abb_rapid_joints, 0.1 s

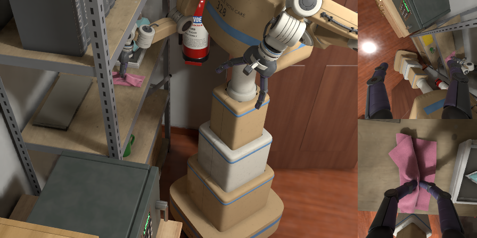R joints 9 13 -11 94 54 -97 90, 370 -377 983, 13 -12 -98, -68 -73 0, 2, tips 0 -7 147, 0 11 147. L joints 152 62 -116 109 -84 40 -109, 350 338 1411, 22 -34 -91, 29 -87 39, 126, tips 0 75 146, 0 -74 147. Torso joints 750. Camera 1008 1009 2200, -40 -59 -70, -83 55 1
T_ROB_R: MoveAbsJ [8.7,12.7,-11.5,94.3,54.1,-97.4,90.1], vmax, fine, tool0;
T_ROB_R: g_MoveTo 1.8;
T_ROB_R: Set_thumb [0.0,-7.1,146.7];
T_ROB_R: Set_index [0.0,11.3,146.9];
T_ROB_L: MoveAbsJ [152.0,61.9,-116.1,109.5,-84.0,39.8,-109.1], vmax, fine, tool0;
T_ROB_L: g_MoveTo 126.1;
T_ROB_L: Set_thumb [0.0,74.6,146.0];
T_ROB_L: Set_index [0.0,-74.1,146.5];
Set_torso [749.6];

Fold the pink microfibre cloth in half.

T_ROB_R: MoveAbsJ [7.9,13.0,-10.7,95.2,54.1,-97.5,89.5], vmax, fine, tool0;
T_ROB_R: g_MoveTo 0.0;
T_ROB_R: Set_thumb [0.0,2.5,142.5];
T_ROB_R: Set_index [0.0,-1.4,142.0];
